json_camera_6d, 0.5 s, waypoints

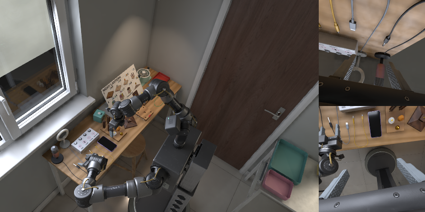R -277 151 1655, -15 64 76, 46 -63 63, 110. L -527 377 1762, -74 4 67, -52 60 -61, 70. Base. Camera 1744, 15 -64 -76
{"right": {"position": [-0.277, 0.151, 1.655], "rotation": [-0.877, -0.440, 0.193, 0.456, -0.633, 0.626], "gripper": 0.110}, "left": {"position": [-0.527, 0.377, 1.762], "rotation": [0.424, 0.801, 0.422, -0.518, 0.597, -0.613], "gripper": 0.070}, "base": [0.000, 0.000, 0.000]}

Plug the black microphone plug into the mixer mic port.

{"right": {"position": [-0.277, 0.151, 1.655], "rotation": [-0.877, -0.441, 0.193, 0.456, -0.633, 0.626], "gripper": 0.110}, "left": {"position": [-0.573, 0.419, 1.785], "rotation": [0.435, 0.786, 0.439, -0.488, 0.615, -0.619], "gripper": 0.031}, "base": [0.000, 0.000, 0.000]}
